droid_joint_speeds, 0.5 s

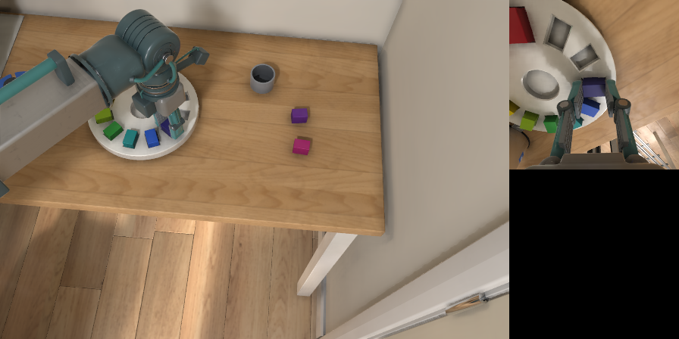R joints 39 88 143 148 0 -88 -2, 629 -478 40, -1 -1 -100, -60 -80 1, 29. Torso joints 605. Base. Camera 185 -641 801, 43 -1 -90, 7 -100 4

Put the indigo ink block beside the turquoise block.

[0.00, 0.00, 0.000, 0.000, 0.00, 0.00, 0.00, 0.50, 0.000, 0.000, 0.000, 0.000]
